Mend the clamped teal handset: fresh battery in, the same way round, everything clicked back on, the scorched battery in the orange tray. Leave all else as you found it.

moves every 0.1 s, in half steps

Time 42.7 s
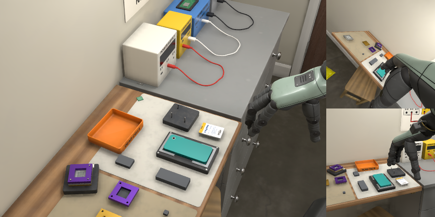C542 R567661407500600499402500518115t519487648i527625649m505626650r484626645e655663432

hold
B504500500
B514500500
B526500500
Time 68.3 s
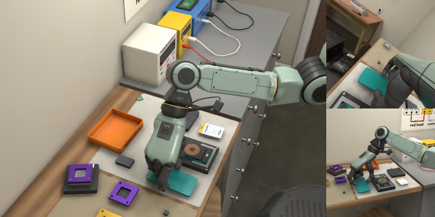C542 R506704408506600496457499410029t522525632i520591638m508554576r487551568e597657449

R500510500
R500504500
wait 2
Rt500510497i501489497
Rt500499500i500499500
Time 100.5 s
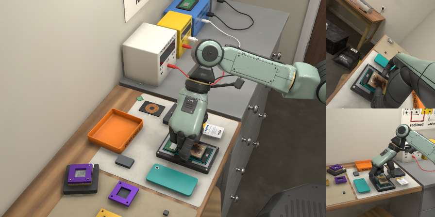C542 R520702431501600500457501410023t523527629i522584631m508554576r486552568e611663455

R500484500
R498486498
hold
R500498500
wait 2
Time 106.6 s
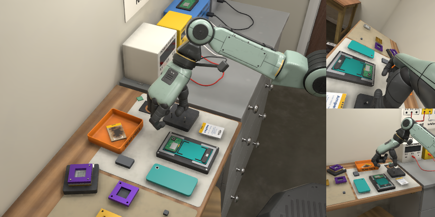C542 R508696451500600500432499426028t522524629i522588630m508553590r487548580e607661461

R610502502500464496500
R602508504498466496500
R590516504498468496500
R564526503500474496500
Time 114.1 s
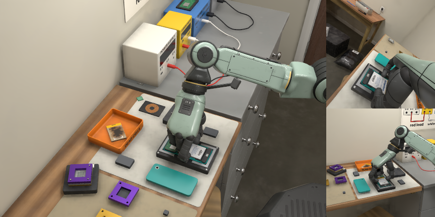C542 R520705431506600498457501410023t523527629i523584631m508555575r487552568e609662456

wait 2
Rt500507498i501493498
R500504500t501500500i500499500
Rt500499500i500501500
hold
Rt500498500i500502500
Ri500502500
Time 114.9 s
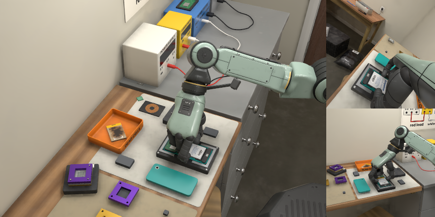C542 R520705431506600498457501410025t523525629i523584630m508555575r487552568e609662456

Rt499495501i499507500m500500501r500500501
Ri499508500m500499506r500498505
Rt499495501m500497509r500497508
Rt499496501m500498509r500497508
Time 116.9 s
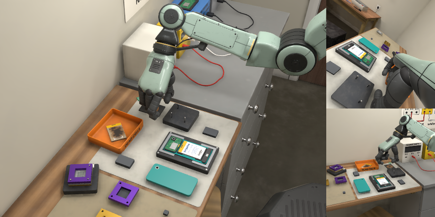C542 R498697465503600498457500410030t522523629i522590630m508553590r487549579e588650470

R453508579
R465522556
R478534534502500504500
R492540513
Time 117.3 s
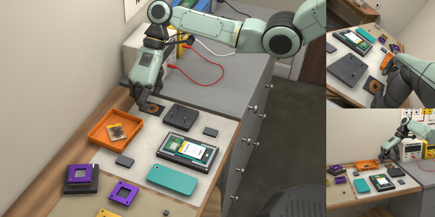C542 R491702477502600499457500410030t522523629i522590630m508553590r487549579e579641477

R500534502
hold
hold
hold
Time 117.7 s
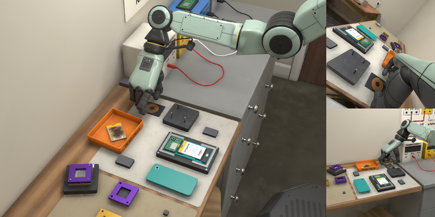C542 R491705477501600499457500410030t522523629i522590630m508553590r487549579e579641477

hold
R502510500502500500500
R502518502
R502518500
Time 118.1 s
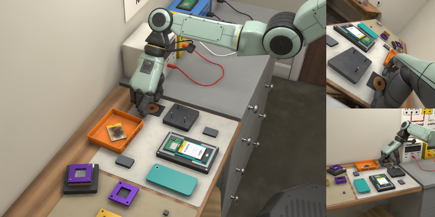C542 R492708477501600500457501410030t522523629i522590630m508553590r487549579e580642477

R500512500
R500508500
hold
hold
Rt500503500i500496500
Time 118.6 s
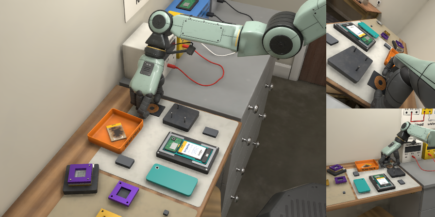C542 R492709477501600500457500410030t522523629i522590630m508553590r487549579e579642477

Rt501505500i501495500
hold
Rt500504500i500496501
Rt500506498i500494498m500500498r500500499
Rt501513496i502487495m500499496r500500496
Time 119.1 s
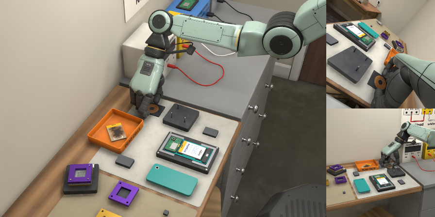C542 R492709477501600500457500410025t522526629i522588630m508553589r487549579e580642477

Rt502518494i503482493
R500502500m500500496r500500496
Rm500500496r500500497
Rm500500496r500500497
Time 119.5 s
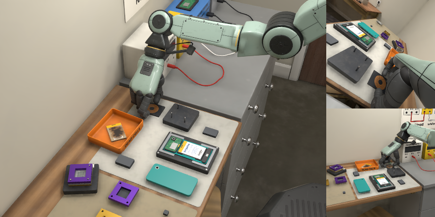C542 R492709477501600500457501410025t522526629i522588630m508552584r487549574e579642477

Rm500500496r500501497
Rt501517495i503483494m500500496r500501497
Rm500500496r500501497
Rm500500497r500501497
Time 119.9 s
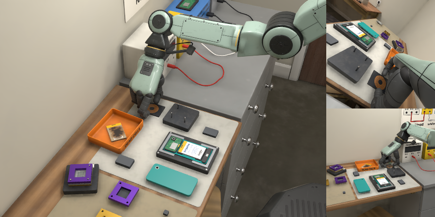C542 R492709477501600500457501410025t522526629i522587630m508552579r487550570e579642477

R500500500
R502496500m500501498r500501498
R500492500
R500488502
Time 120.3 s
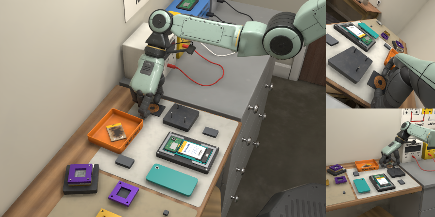C542 R492708477501600500457501410025t522526630i523587630m508553576r487551567e580642477

R500484500t501516494i502485494m500501500r500501500
R500482500i502485495
R498482500
R500488500t501515495
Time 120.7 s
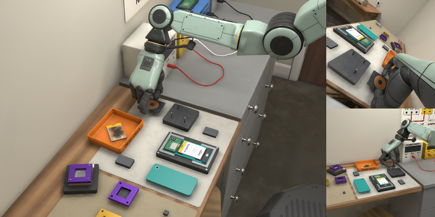C542 R492705477501600500457501410026t522526629i522587631m508554576r487552567e580642477

hold
hold
hold
R500478496
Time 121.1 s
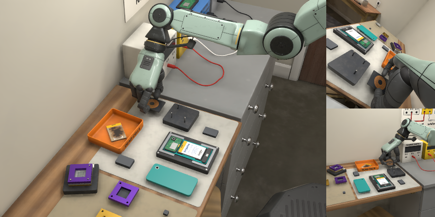C542 R492704477501600500457501410026t522526629i522587631m508554576r487552567e580642477

R505460489
R522470462
R542490434
R550498417
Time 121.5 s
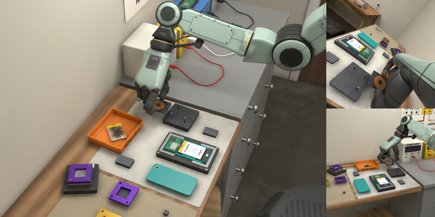C542 R498698467501600500457501410026t522526629i522587631m508554576r487552567e586648472

R554498412498500498500
R554500412
R554500414
R554500416498500498500t501514495i502486495
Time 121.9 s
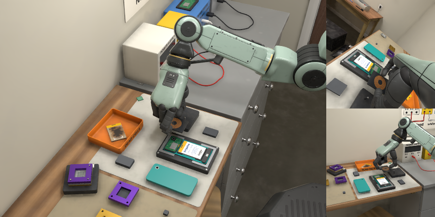C542 R509698447501600500457501410026t522526629i522587631m508554576r487552567e598657463

R554502418
R547506427
R539510440
R524520463498500498500
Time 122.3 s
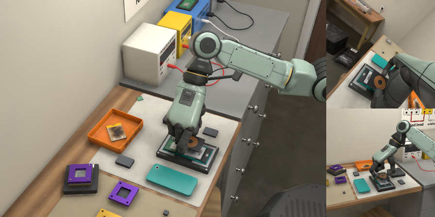C542 R519699432502600500457501410026t523526629i522587631m508554576r487552567e609662456

R508526483
R500518496
R500506500
hold
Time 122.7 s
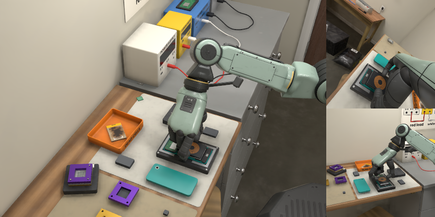C542 R520703431503600500457501410026t523526629i522587631m508554576r487552567e611662455

hold
R500502500498498498500
R500504500496498496500
hold
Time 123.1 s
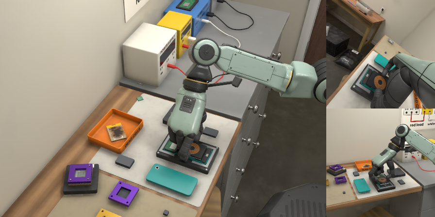C542 R520703431504600498458500409026t523526629i522587631m508554576r487552567e610662456

R502500500
hold
hold
R500502500
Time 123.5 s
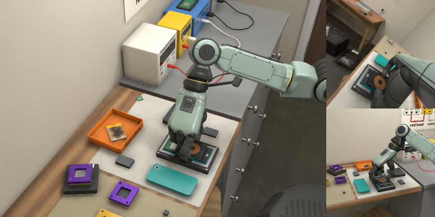C542 R520703431504600498458500409026t523526629i522587631m508554576r487552567e610662456

R500504498
R500506498
R502508500
R502508500
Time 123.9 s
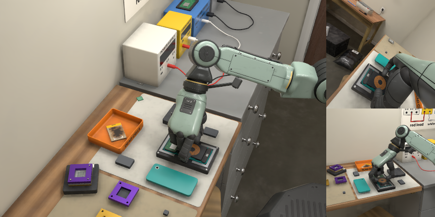C542 R520704431504600498458500409026t522526629i522587631m508554576r487552567e610662456

R500510500
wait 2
Rt500508498i501492498
R502504500t500501500i500499500
Rt500499500i500501500
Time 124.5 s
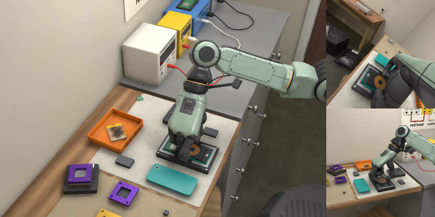C542 R520704431504600498458500409026t522525629i522587630m508554576r487552567e610662456

hold
Rt500498500i500502500
R500500500t500498500
R500494500t500498500i500502500
R500486500
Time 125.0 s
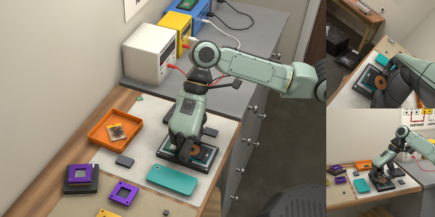C542 R520704431505600498458500409030t522523629i522589630m508554576r487552567e610662456

R500476500m500499504r500498504
R500468500m500498508r500499506
R500466498m500498509r500499506
R498468498m500500507r500499507
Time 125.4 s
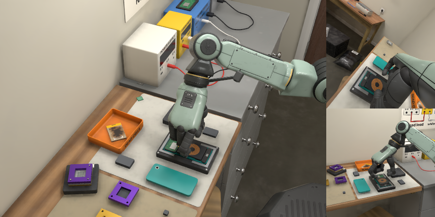C542 R520698431504600498458500409030t522522629i522590630m508552584r487550573e609662456

R500482500m500501505
R500494500r500499505
Rm500500502
hold
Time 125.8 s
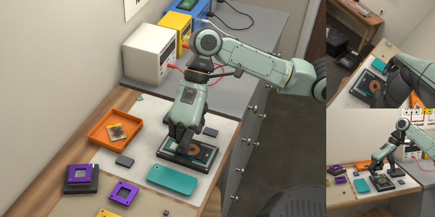C542 R520695431504600498458500409030t522522629i522590630m508553589r487549580e608662456

Rt499500500
Rt500498504i500503506m499500505
Rt501489514i501514516m499502524
Rt500477519i502527518m498526549
Rt499470513i505528510m500564552
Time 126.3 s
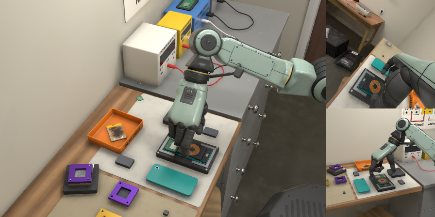C542 R520695431505600498458500409053t523510644i523608647m507557618r487549580e608662456

Ri506514503m501561532
Rt498490500i506503501m502544509
Rt498496499i504502500m501519500
hold
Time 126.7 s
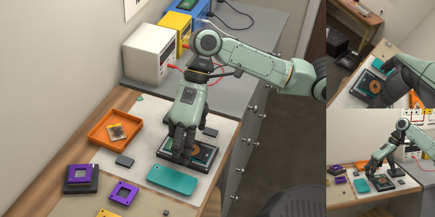C542 R520695431505600498458500409115t520489648i530622650m508623650r487549580e608662456

R498500498t499502501i501500500m500498500
R490500481t499506501i500494501m500492500
R478500461502502500500t500509501i500491501m500489500
R464498444502502502500t500511501i500490500m500490500
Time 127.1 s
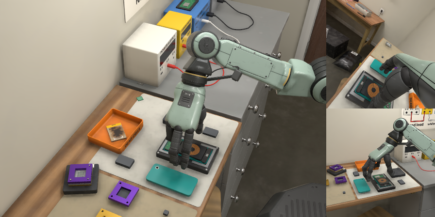C542 R518695426505600499457501410106t519493649i530618651m508617650r487549580e606661454

R458498429502502504500t500508500i500491499m500490500
R458500425t500506500i500491500m500490500
R464504431500502504500i500491500m501489500
R473516453500502504500t500502498i500490500m501495500
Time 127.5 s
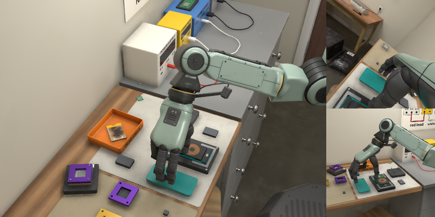C542 R508696411503600500456501410083t520503649i530605650m508604650r487549580e599658449

R485526476500502504500t500505500i500497500m500495500
R493518491t500509500i500497500
Rt500502500m500498499
Rt500511500i500492500m500494499r500500498
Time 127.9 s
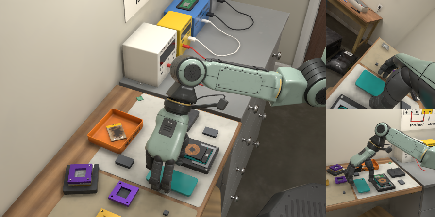C542 R506699408502600500455501411071t520510649i530600650m508599650r487549580e599657448

Rt500500499i500499500m500499500r500499500
R500502500t500503500
R502512500498500502500r500500501
R504520500496500502500m500502500
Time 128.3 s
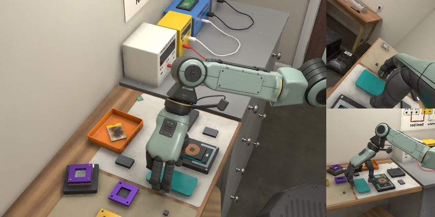C542 R506701408501600499455500411066t520513649i530598650m508598650r487548580e599658448

R504520500m500501500
R502516500
R500510500500500502500
hold
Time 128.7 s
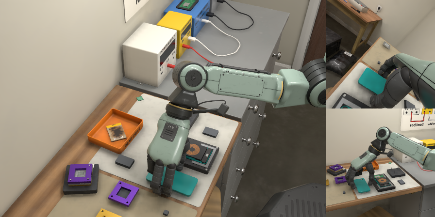C542 R507704408500600498455498411067t520513649i530598650m508599650r487549580e601658448

hold
Rt499502500i500499500m500498500
Rt499505500i500495500m500495500
Rm500495500
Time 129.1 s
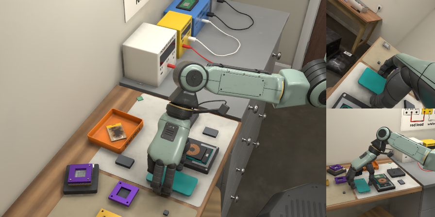C542 R507704408500600498455498411063t520514649i530595650m508595650r487549580e601658448

Ri500495500m500495500
Ri500496500m500496500
Rt500504500
Rt500505500
hold
Rt500506500
Rt500501500
Rt500508499i500495499m500496499r500500499
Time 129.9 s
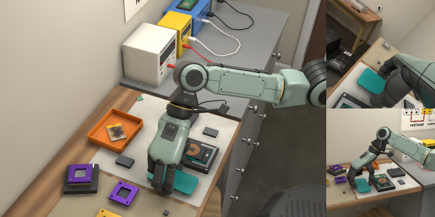C542 R507704408500600498455498411057t520515649i530591650m508591650r487549580e601658448

Rt501516498i500492499m500493498r500500496
Rt501523496i499490498m500490497
Rt501520497m500492498r500500496
R500500500r500500497
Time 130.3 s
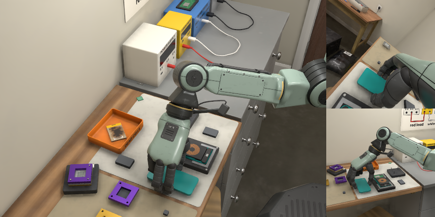C542 R507704408500600498455498411053t520517649i530589650m508589649r487549576e601658448

R500498500t501516498i500492499r500500497
R500494500t501514498i500493499m500493499r500501497
R500488502t501513499m500494499r500501497
R500484502t500512499i499494499r500501497
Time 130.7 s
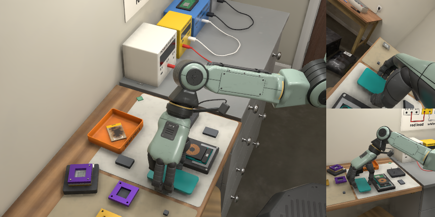C542 R507703408500600498455498411053t520517649i531589650m509589650r487550571e601659448

R500484500t500511499r500501497
R500482498m499495499r500501497
R500482498t501511499i500495499r500501498
R500488500r500501499
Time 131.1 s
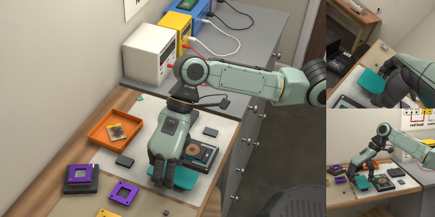C542 R507699408500600498455498411054t520517649i531589650m508589650r487551568e600658448

Rt501510499
hold
hold
R506498519500498500500
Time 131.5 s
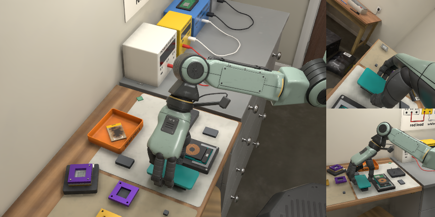C542 R507698408500600498456498410054t520516649i531589650m508589650r487551568e600658448

R516496538t501512499i499494500
R524498555500498500500
R529498564502496500500
R529500568
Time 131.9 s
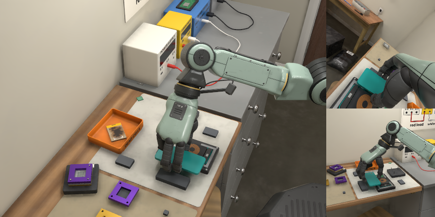C542 R512697421499600498458498409054t520517649i531589650m508589650r487551568e604660452

R525502563502496498500t501510499i500495499
R521506549t501509499m500496499
R516510534t500508499
R508506517r500500501
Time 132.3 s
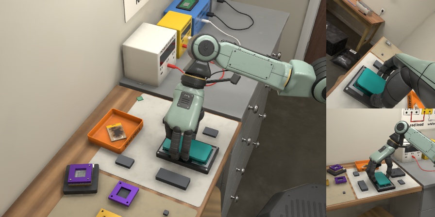C542 R517699431500600499459499409054t520516649i531589650m508589650r487551568e608662455

R501502506t500510499
Rt501511499
R500500500502500500500m500495499r500500499
Ri499495499
hold
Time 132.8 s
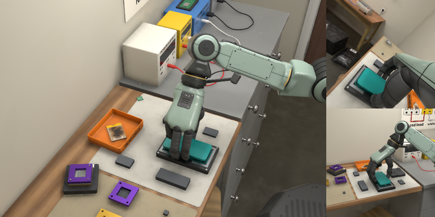C542 R517699431500600500459499409054t520516649i531589650m508589650r487551567e608662456

hold
R502502500
hold
R502504498500502500500
R502506498
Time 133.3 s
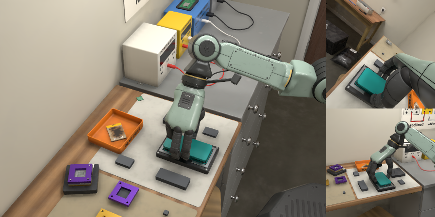C542 R517700431500600500458499409054t520516649i530589650m508589650r487551567e609662455

R500508500
R500506500
hold
R500502500
Rt501512499
hold
Rt500509499i500496499m500496499
